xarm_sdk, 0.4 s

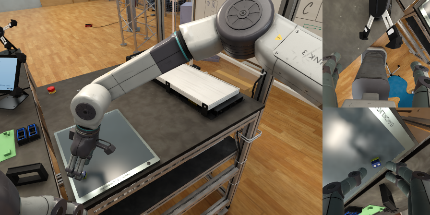R 703 -342 54, 32 12 -94, -1 99 13, 34, tips 0 -26 146, 12 25 147, -12 25 147. L 490 -26 341, 0 0 -100, 0 -100 0, 126, tips 0 75 145, 12 -74 147, -12 -74 147. Camera 379 -23 545, 18 -79 -59, -98 -20 -4
right.set_servo_cartesian([703.0, -342.4, 53.8, 172.3, 18.3, 178.2])
right.set_gripper_position(231)
right.move_thumb(0.0, -26.2, 145.7)
right.move_index(11.5, 25.2, 146.8)
right.move_middle(-11.5, 25.2, 146.8)
left.set_servo_cartesian([489.8, -25.9, 340.8, -179.9, 0.1, 0.0])
left.set_gripper_position(850)
left.move_thumb(0.0, 75.1, 145.4)
left.move_index(11.5, -74.1, 146.5)
left.move_middle(-11.5, -74.1, 146.5)

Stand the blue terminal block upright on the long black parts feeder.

right.set_servo_cartesian([709.8, -340.2, 34.2, 172.3, 18.5, 178.1])
right.set_gripper_position(157)
right.move_thumb(0.0, -19.0, 143.9)
right.move_index(11.5, 19.5, 145.4)
right.move_middle(-11.5, 19.5, 145.4)
left.set_servo_cartesian([489.7, -25.9, 340.9, -180.0, 0.1, 0.0])
